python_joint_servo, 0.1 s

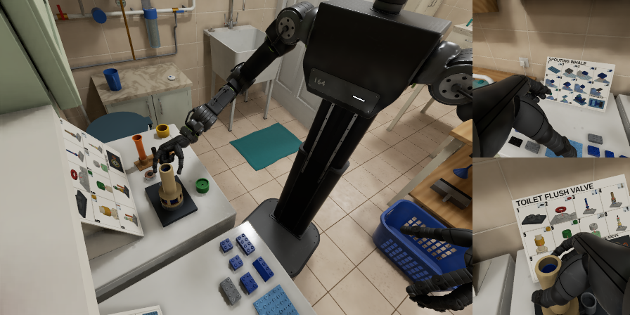R joints -6 37 -12 109 3 -38 101, 526 -278 1041, 59 53 -62, 68 -74 2, 38, tips 12 5 104, 13 76 105, 6 35 56, -8 34 51, -18 33 47. L joints -6 70 15 131 66 -59 71, 460 279 1259, 22 -61 -77, -94 -34 0, 81, tips 13 10 103, 18 -89 104, 3 -90 105, -11 -90 102, -24 -88 86. Torso joints 938. Base. Camera 750 148 1581, -56 -42 -71, -67 74 9
right.servo_j([-0.096, 0.650, -0.209, 1.899, 0.046, -0.666, 1.769])
right.gripper.move(0.038)
right.move_thumb(0.012, 0.005, 0.104)
right.move_index(0.013, 0.076, 0.105)
right.move_middle(0.006, 0.035, 0.056)
right.move_ring(-0.008, 0.034, 0.051)
right.move_little(-0.018, 0.033, 0.047)
left.servo_j([-0.107, 1.217, 0.253, 2.286, 1.146, -1.022, 1.240])
left.gripper.move(0.081)
left.move_thumb(0.013, 0.010, 0.103)
left.move_index(0.018, -0.089, 0.104)
left.move_middle(0.003, -0.090, 0.105)
left.move_ring(-0.011, -0.090, 0.102)
left.move_little(-0.024, -0.088, 0.086)
torso.move(0.938)
base.move(0.000, 0.000, 0.000)

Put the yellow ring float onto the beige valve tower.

right.servo_j([0.147, 1.020, -0.555, 1.785, 0.549, -0.418, 1.512])
right.move_thumb(0.013, 0.004, 0.104)
right.move_index(0.013, 0.074, 0.105)
right.move_middle(0.005, 0.036, 0.062)
right.move_ring(-0.008, 0.034, 0.053)
right.move_little(-0.018, 0.033, 0.048)
left.servo_j([-0.107, 1.216, 0.250, 2.276, 1.150, -1.016, 1.231])
